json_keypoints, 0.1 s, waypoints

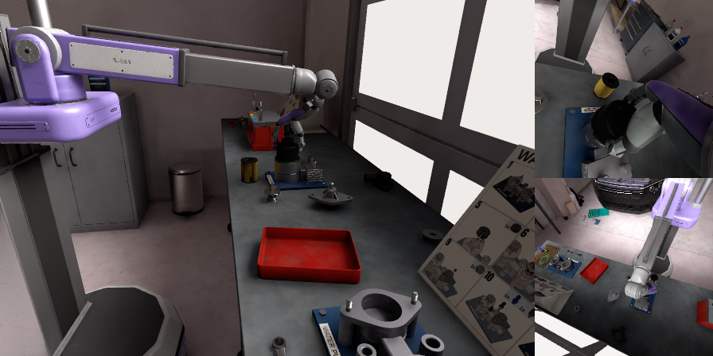R 698 86 122, 0 0 -100, -84 54 0, 68, tips 15 4 123, 23 87 123, 6 87 123, -8 29 64, -18 31 57. Camera 596 -965 431, 3 93 -37, 100 -3 0
{"arm": {"points": [697.6, 86.7, 241.9, 734.9, 62.5, 122.0, 660.7, 110.0, 121.7], "thumb": [15.3, 4.0, 122.6], "index": [23.4, 87.4, 122.5], "middle": [5.5, 86.9, 122.7], "ring": [-7.7, 29.1, 64.5], "little": [-17.5, 31.3, 56.6]}}

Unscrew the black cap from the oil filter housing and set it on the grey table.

{"arm": {"points": [696.9, 86.6, 240.8, 732.1, 59.9, 120.9, 662.1, 112.9, 120.7], "thumb": [16.1, 4.1, 122.6], "index": [23.7, 87.0, 122.6], "middle": [6.1, 87.0, 122.6], "ring": [-7.5, 29.1, 63.0], "little": [-17.1, 31.4, 55.4]}}
